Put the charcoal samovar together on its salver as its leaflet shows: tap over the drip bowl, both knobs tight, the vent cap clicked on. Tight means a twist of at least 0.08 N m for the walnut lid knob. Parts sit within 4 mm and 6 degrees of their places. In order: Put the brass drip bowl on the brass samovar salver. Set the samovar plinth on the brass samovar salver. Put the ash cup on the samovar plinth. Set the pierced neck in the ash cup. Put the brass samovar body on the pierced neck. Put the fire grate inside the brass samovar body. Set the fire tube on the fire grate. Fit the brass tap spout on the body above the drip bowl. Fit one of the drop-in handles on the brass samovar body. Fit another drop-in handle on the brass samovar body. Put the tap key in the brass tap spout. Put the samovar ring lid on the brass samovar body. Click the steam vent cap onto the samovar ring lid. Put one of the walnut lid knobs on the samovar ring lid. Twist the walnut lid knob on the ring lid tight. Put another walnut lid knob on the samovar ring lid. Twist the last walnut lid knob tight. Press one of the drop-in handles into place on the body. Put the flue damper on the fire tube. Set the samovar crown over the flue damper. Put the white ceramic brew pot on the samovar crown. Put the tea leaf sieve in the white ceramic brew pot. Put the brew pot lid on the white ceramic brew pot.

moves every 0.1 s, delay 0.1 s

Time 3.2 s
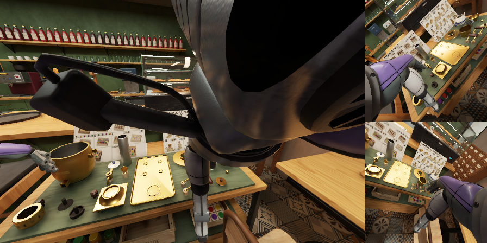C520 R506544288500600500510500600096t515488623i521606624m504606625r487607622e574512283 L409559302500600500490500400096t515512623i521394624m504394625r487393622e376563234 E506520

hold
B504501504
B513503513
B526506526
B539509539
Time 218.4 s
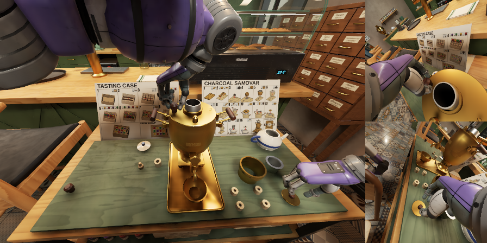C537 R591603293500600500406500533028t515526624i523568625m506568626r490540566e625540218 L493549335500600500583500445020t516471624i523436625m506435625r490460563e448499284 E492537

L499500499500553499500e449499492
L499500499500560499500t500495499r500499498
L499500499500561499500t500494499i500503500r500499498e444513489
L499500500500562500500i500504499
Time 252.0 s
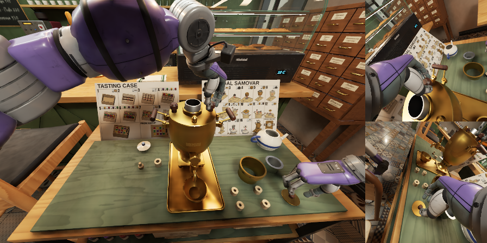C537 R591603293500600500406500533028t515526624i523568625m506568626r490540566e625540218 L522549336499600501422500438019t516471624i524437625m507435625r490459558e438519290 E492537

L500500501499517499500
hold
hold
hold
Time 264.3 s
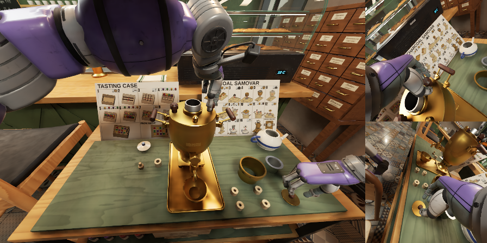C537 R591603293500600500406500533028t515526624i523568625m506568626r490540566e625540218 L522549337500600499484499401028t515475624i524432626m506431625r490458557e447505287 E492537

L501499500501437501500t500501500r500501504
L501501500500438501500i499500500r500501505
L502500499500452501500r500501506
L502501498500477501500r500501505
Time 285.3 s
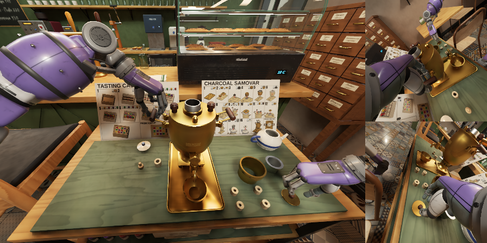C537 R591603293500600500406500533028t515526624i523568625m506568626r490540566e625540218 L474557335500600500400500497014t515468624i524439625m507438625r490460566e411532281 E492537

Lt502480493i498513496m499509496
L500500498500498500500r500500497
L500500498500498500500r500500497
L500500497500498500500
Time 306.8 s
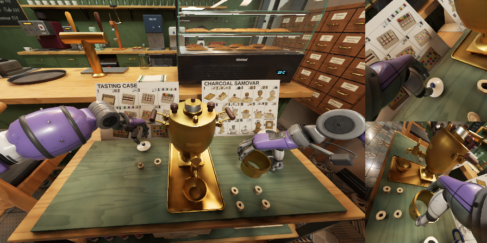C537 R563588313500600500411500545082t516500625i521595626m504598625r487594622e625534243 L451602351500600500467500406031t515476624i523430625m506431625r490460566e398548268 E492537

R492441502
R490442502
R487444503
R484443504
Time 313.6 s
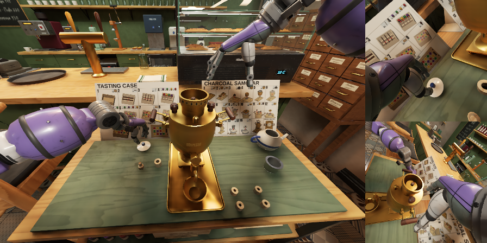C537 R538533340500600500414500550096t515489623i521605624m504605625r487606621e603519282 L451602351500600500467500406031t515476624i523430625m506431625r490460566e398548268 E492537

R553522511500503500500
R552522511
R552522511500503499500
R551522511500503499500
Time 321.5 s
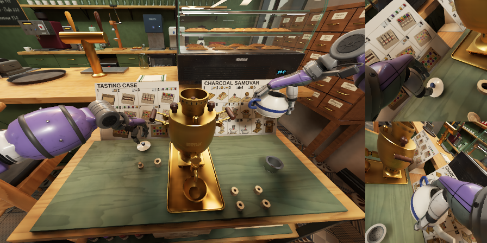C537 R577556349500600500420500560096t515491623i522607623m504604626r487604622e614528269 L451601351500600500467500406031t515476624i523430625m506431625r490460566e398548268 E492537

R450468490
R450468490e489485513
R450468489
R451468490
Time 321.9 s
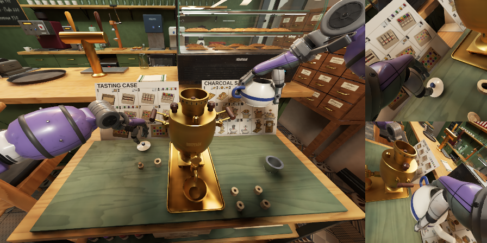C537 R557543345500600500420500560096t514490623i522607623m504605626r487604622e610523275 L451601351500600500467500406031t515476624i523430625m506431625r490460566e398548268 E492537

R451469490
R450468490t500539502i498474505
R449467489e475477519
R450467490e473474517
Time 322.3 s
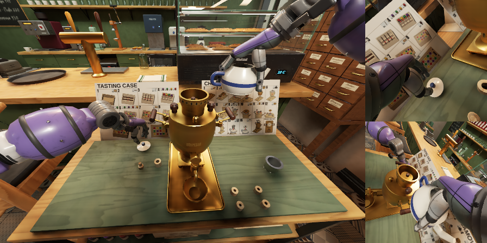C537 R536530340500600500420500560096t515490623i522607623m504605626r487604622e601516283 L451602351500600500467500406031t515476624i523430625m506431625r490460566e398548268 E492537

R450469490
R450475490
R453492490
R458511491
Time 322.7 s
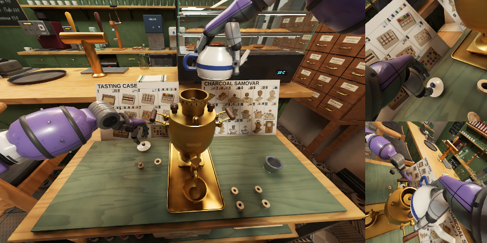C537 R515520336500600499420501560096t515490623i522607623m504605626r487604622e588508290 L451602351500600500467500406031t515476624i523430625m506431625r490460566e398548268 E492537

R473524494
R489525497e502509502
R498517499e505506499
Rt500538502i497474505e503502499
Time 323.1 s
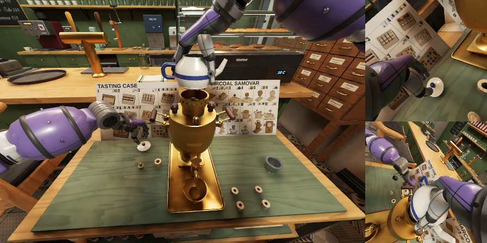C537 R506528334500600500420501560096t515490623i522607623m504605626r487604622e587511291 L451602351500600500467500406031t515476624i523430625m506431625r490460566e398548268 E492537

hold
hold
hold
hold
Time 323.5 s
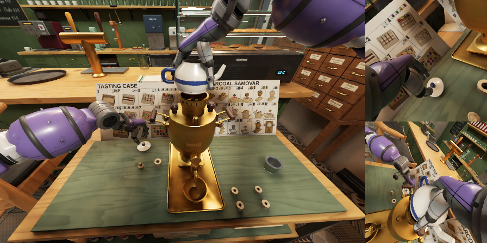C537 R506529334500600500420500560096t516490623i521607622m504605626r487603622e587511291 L451602351500600500467500406031t515476624i523430625m506431625r490460566e398548268 E492537

hold
R502503500501499500500
R503507500
R503508500
R501507500t498537502r502490502
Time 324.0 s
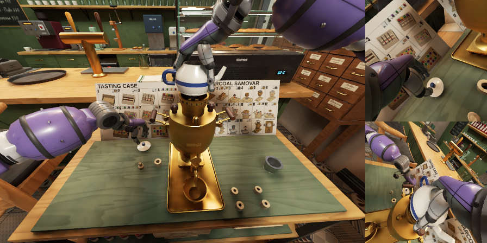C537 R506531334500600500419500559096t516490623i521607622m504605626r487603622e589512291 L451602351500600500467500406031t515476624i523430625m506431625r490460566e398548268 E492537

R500508499
R500507499500499500500
R500504500
R500501500
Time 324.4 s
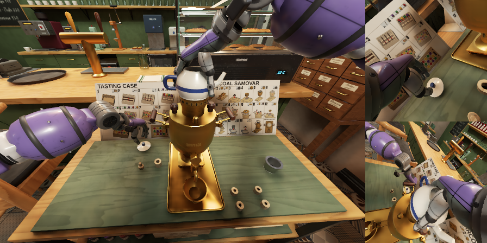C537 R507534334500600501419499558096t516490623i521607622m504605626r487603622e589514291 L451602351500600500467500406031t515476624i523430625m506431625r490460566e398548268 E492537

hold
hold
Rt497536502i499473505
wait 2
R500502500t498518503i499487504m501491501r501495501
Rt501500500i499500500m500499500r500500501
Rt500499500i500501500m500501500r500501500
Rt500499500i500500499m500501499r500501500
Rt500499500i500500499m500502499r500502499
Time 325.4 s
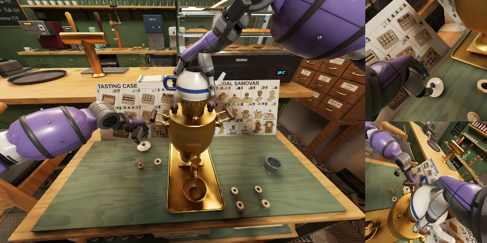C537 R507535334500600500419500558096t516485622i521610621m504607625r487606622e589514291 L451602351500600500467500406031t515476624i523430625m506431625r490460566e398548268 E492537

Ri500501499m500502499r500503499
Rt500494497i500510494m500509495r501509495
Rt499491495i499512492
Rt499492495i500509495m500505497
Rt499498498i500501500m501500500
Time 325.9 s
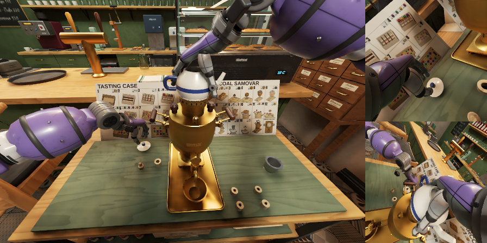C537 R507535334500600500419500558096t516478618i521620614m504615620r487614618e589514291 L451602351500600500467500406031t515476624i523430625m506431625r490460566e398548268 E492537

R500494500t500502501i500497503
R500484500t500503501i500495503m500499500
R500476500i500495503
R500474500i500495503
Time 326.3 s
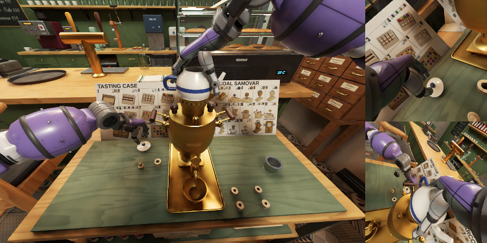C537 R507531334500600500419500558096t515479618i521618617m504614621r487615617e588512291 L451602351500600500467500406031t515476624i523430625m506431625r490460566e398548268 E492537

R500472500e492484499
R500472500e492483498
R500472500
R500472500
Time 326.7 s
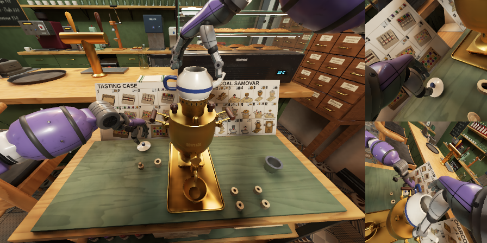C537 R507519334500600500419500558096t515480618i521614619m504614621r487615617e585506291 L451602351500600500467500406031t515476624i523430625m506431625r490460566e398548268 E492537

R501474492
R502476478
R509480465
R518486457e523494482
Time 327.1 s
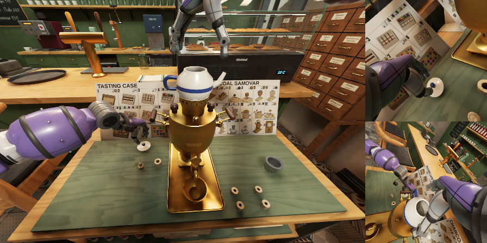C537 R507509328500600501419499558096t515480618i521614619m504614620r487615617e585501288 L451602351500600500467500406031t515476624i523430625m506431625r490460566e398548268 E492537

R530497461
R542509471
R548519486
R550524498
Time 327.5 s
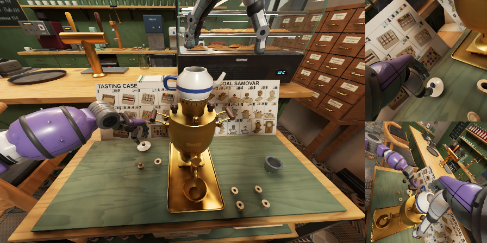C537 R521509314500600501419499558096t515480618i521614619m504614620r488615617e600506280 L451602351500600500467500406031t515476624i523430625m506431625r490460566e398548268 E492537

R550527503
R550528505e531525471
R549527505499499499500
R549526505
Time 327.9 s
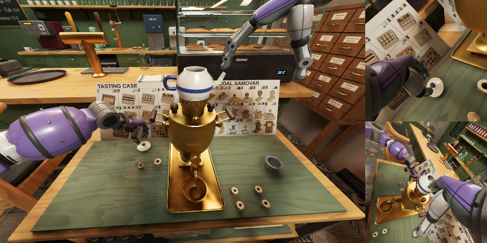C537 R542520315500600501419499558096t515480618i521614619m504614620r488615617e613517268 L451602351500600500467500406031t515476624i523430625m506431625r490460566e398548268 E492537

R550528505
R549529505
R547530505
R545533505
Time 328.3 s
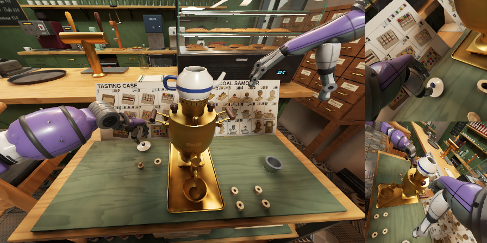C537 R562532317500600500418500558096t515480618i521614619m504614620r488615617e620526256 L451602351500600500467500406031t515476624i523430625m506431625r490460566e398548268 E492537

R542536505500499500500
R540540505
R536543505
R532547505
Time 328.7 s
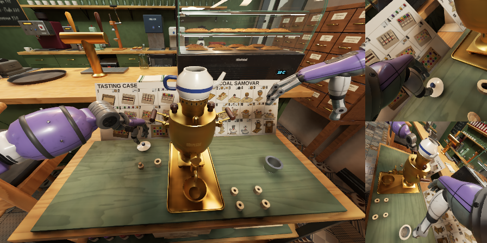C537 R579547319500600500418500557096t515480618i521614619m504614620r488615617e624531245 L451602351500600500467500406031t515476624i523430625m506431625r490460566e398548268 E492537

R527549504
R521551503
R516553503
R511556503
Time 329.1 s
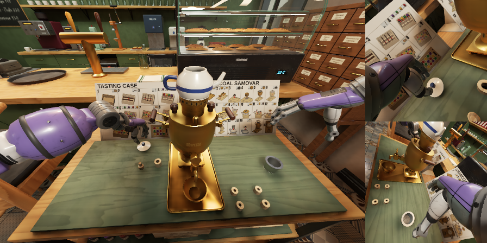C537 R589568321500600500418500557096t515480618i521614619m504614620r488615617e625532239 L451602351500600500467500406031t515476624i523430625m506431625r490460566e398548268 E492537

R506555503
R501553502
R498546501
R497538501
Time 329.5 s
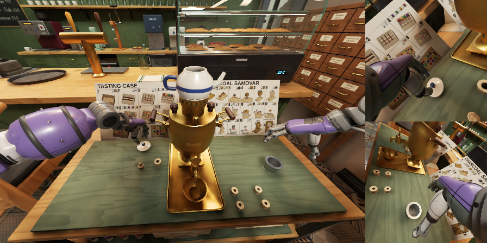C537 R592590322500600500418500557096t515480618i521614619m504614620r488615617e625534240 L451602351500600500467500406031t515476624i523430625m506431625r490460566e398548268 E492537

R498524500
R499510500
R499502500
hold
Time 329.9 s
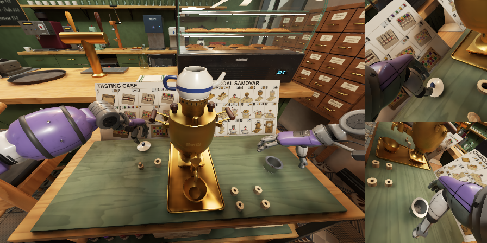C537 R591599322500600500418500557096t515480618i521614619m504614620r488615617e625534241 L451602351500600500467500406031t515476624i523430625m506431625r490460566e398548268 E492537

hold
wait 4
Rt500502502i501498502m501499501r500491502
Rt500505504i502495504m501496503r500459500
Rt500508504i502493504m502494504r501434478
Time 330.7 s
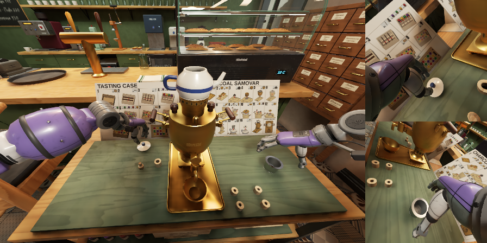C537 R591599322500600500418500557096t515481620i522612621m504613622r487600620e625534241 L451602351500600500467500406031t515476624i523430625m506431625r490460566e398548268 E492537

Rt500507503i502493503m502493504r502439454
Rr504467455
hold
Rr500499491
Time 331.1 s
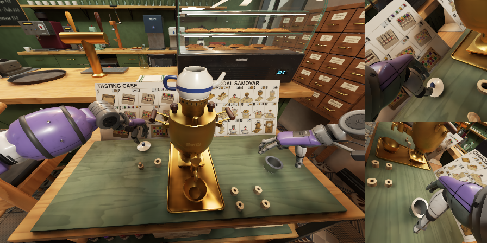C537 R591599322500600500418500557096t515488623i524606624m506606626r490540572e625534241 L451602351500600500467500406031t515476624i523430625m506431625r490460566e398548268 E492537

Rr500500494
hold
hold
hold
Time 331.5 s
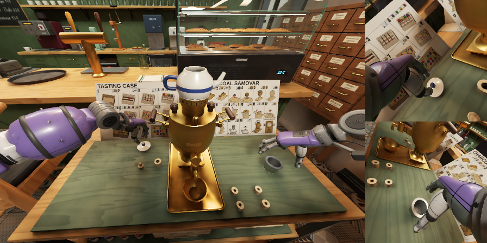C537 R591599322500600500418500557096t515488623i524606624m506606626r490540566e625534241 L451602351500600500467500406031t515476624i523430625m506431625r490460566e398548268 E492537

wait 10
R500507500t500504501i500497501m500499500
R500514500t500510501i500491501m500494499
R500518500t500509501m500488500
R500515500t500507500i500494500m500488500
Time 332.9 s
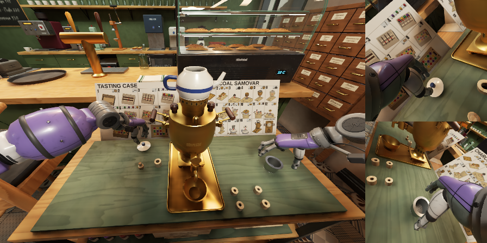C537 R591603322500600500418500557087t515497624i524597625m506600625r490540566e625535242 L451602351500600500467500406031t515476624i523430625m506431625r490460566e398548268 E492537

R500510500t500505500i500495500m500494500
Ri500497500m500499500
Rt500512501i500493501m500496500r500501498
Rt500501500i500499500m500499500r500501500
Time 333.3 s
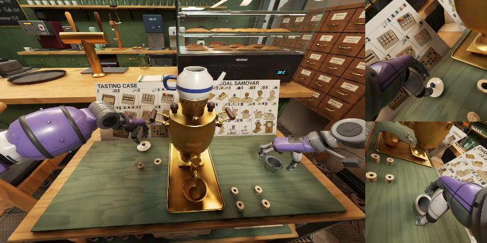C537 R591606322500600500418500557075t515503624i524592625m506593625r490540566e625535242 L451602351500600500467500406031t515476624i523430625m506431625r490460566e398548268 E492537

hold
Rr500500501
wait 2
Rt500507500i500494500m500494500
Rt500512500i500488500m500489500
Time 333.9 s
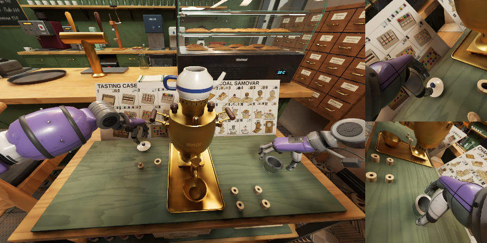C537 R591606322500600500418500557075t515502624i524592625m506592625r490541566e625535242 L451602351500600500467500406031t515476624i523430625m506431625r490460566e398548268 E492537

Rt500513500i500487500m500488500
Rt500501500i500498500m500496500
Rt500504500i500499500r500500499
Rt500510499i499498500m500498499r500500497
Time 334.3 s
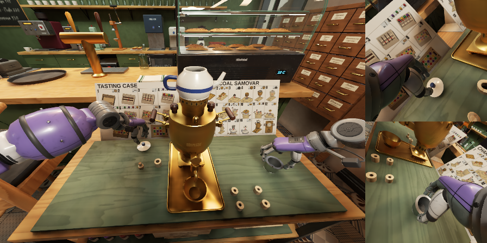C537 R591606322500600500418500557059t515510624i524583625m506584625r490541566e625535242 L451602351500600500467500406031t515476624i523430625m506431625r490460566e398548268 E492537

Rt500513499i499495500m500496499
Rt500511499r500500497
Rt501511499i500492499m500493499r500500497
hold
R500499500r500500497
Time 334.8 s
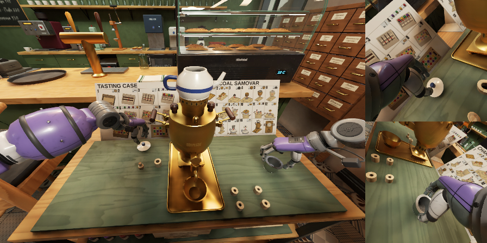C537 R591606322500600500418500557056t515512624i524582625m506584625r490541562e625535242 L451602351500600500467500406031t515476624i523430625m506431625r490460566e398548268 E492537

R500497500t501512499i499494500
R500492500r500501497
R500484500
R499474500
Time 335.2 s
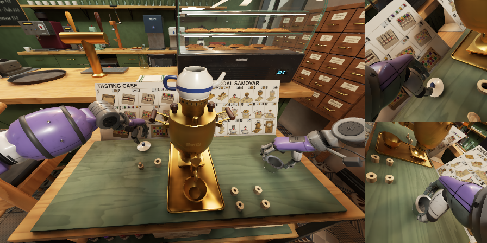C537 R591604322500600500418500557056t515512624i524582625m506583625r490541558e625534241 L451602351500600500467500406031t515476624i523430625m506431625r490460566e398548268 E492537

R499463501r500501498
R498454501
R496448501
R493444501
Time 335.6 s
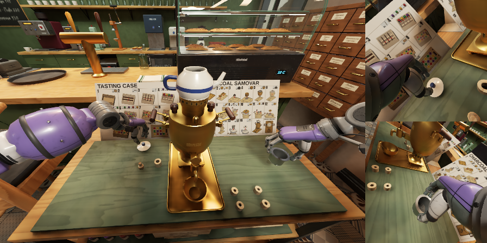C537 R590588322500600500418500557056t515512624i524582625m506583625r490542556e625533239 L451602351500600500467500406031t515476624i523430625m506431625r490460566e398548268 E492537

R491441502
R488443502
R485442503
R481444504
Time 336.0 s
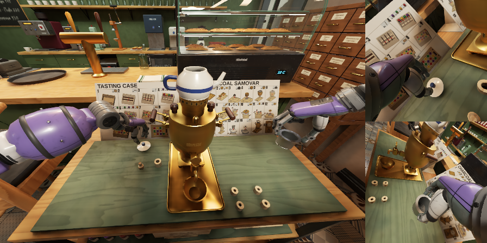C537 R586564323500600500418500557056t515512624i524582625m506583625r490542556e625532243 L451602351500600500467500406031t515476624i523430625m506431625r490460566e398548268 E492537

R478445504
R475446505e490491532
R471450505e488487534 Le500498500
R466451506e484484536
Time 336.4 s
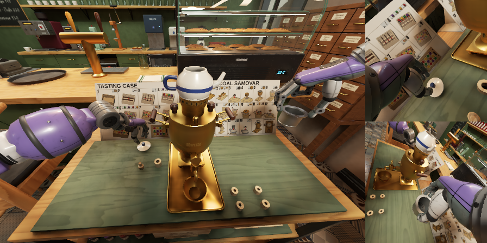C537 R577542325500600500418500557056t515512624i524582625m506583625r490542556e621529256 L451602351500600500467500406031t515476624i523430625m506431625r490460566e398548268 E492537

R463454506e481482536
R460456506
R457460507
R454465507
